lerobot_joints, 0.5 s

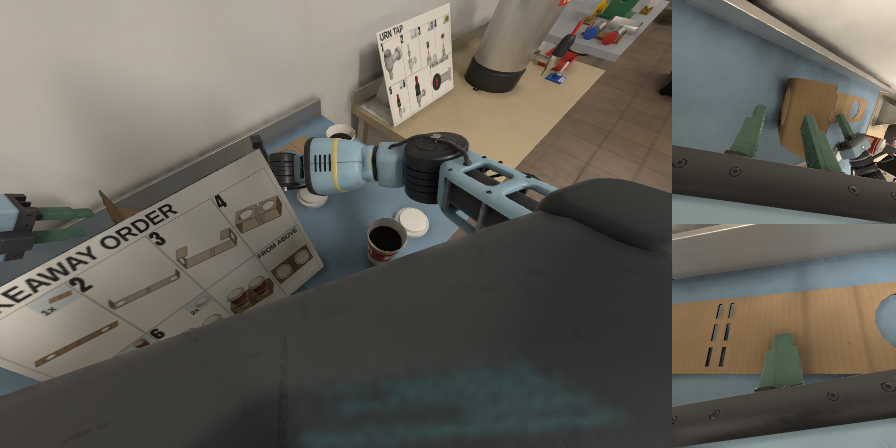R joints 92 9 -96 65 -143 34 52, 669 51 18, 64 41 -65, 54 -84 0, 0. L joints 111 74 -101 94 -69 43 37, 557 396 128, 46 -44 -77, 31 -73 61, 40. Torso joints 445. Base. Head -19 59. Camera 154 -23 523, 49 -17 -86, -33 -94 0
{"right_j1.pos": 92.0, "right_j2.pos": 8.6, "right_j3.pos": -95.9, "right_j4.pos": 65.0, "right_j5.pos": -143.2, "right_j6.pos": 33.6, "right_j7.pos": 51.8, "right_grip.pos": 0, "left_j1.pos": 110.6, "left_j2.pos": 74.2, "left_j3.pos": -100.8, "left_j4.pos": 94.4, "left_j5.pos": -69.5, "left_j6.pos": 42.6, "left_j7.pos": 36.8, "left_grip.pos": 37, "t1.pos": 445.3, "forward.pos": 0.0, "left.pos": 0.0, "turn_left.pos": 0.0, "pan.pos": -19.5, "tilt.pos": 58.9}

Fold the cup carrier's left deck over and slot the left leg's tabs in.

{"right_j1.pos": 91.9, "right_j2.pos": 8.1, "right_j3.pos": -96.6, "right_j4.pos": 63.8, "right_j5.pos": -141.7, "right_j6.pos": 33.5, "right_j7.pos": 50.9, "right_grip.pos": 0, "left_j1.pos": 109.5, "left_j2.pos": 66.4, "left_j3.pos": -104.2, "left_j4.pos": 93.8, "left_j5.pos": -68.8, "left_j6.pos": 32.7, "left_j7.pos": 41.4, "left_grip.pos": 37, "t1.pos": 444.1, "forward.pos": 0.0, "left.pos": 0.0, "turn_left.pos": 0.0, "pan.pos": -19.4, "tilt.pos": 58.9}
